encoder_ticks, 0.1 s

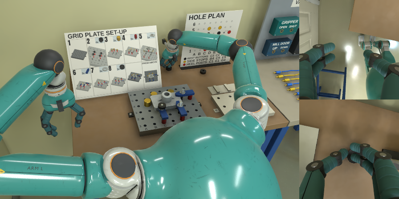R joints 115 68 -87 77 -98 69 -53, 700 -317 29, 40 -12 -91, -1 -99 13, 3, tips 0 -11 145, 12 10 147, -12 10 147. L joints 137 104 -74 128 -56 105 -38, 339 299 187, 0 0 -100, -10 -99 0, 54, tips 0 36 145, 12 -34 146, -12 -35 146. Torso joints 379. Base. Camera -269 360 787, 65 -39 -65, -49 -87 3
3359,2821,1056,2922,932,2831,1449,3,0,-11,145,12,10,147,-12,10,147,3605,3233,1205,3502,1415,3238,1621,54,0,36,145,12,-34,146,-12,-35,146,379,0,0,2048

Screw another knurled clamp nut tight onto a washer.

3357,2849,1055,2990,923,2838,1492,3,0,-11,146,12,10,147,-12,10,147,3605,3232,1205,3501,1415,3239,1622,54,0,37,145,12,-34,146,-12,-36,146,379,0,0,2048
